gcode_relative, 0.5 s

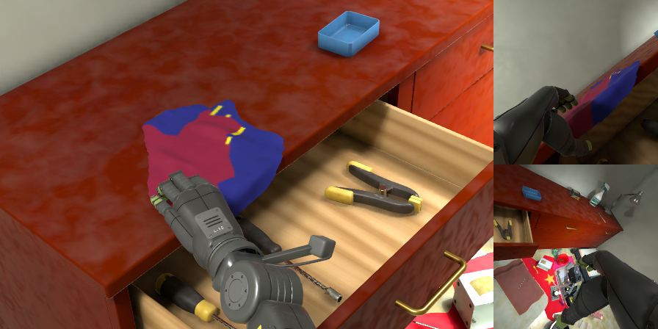R 434 52 996, 0 0 -100, 100 0 0, 96, tips 15 -12 123, 21 106 124, 4 106 125, -13 107 122, -28 104 102. L 475 707 750, 64 32 -70, -62 -31 -72, 71, tips 15 -3 124, 21 -90 126, 4 -90 125, -13 -90 122, -27 -90 109. Camera -311 634 1466, 78 0 -62, -4 -100 -5

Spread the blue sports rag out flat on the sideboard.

T1 G91 G1 X-0.2 Y-0.3 Z0.1
T2 G91 G1 X-3.5 Y-3.9 Z30.9 A0.0 B0.0 C0.0 S71.5
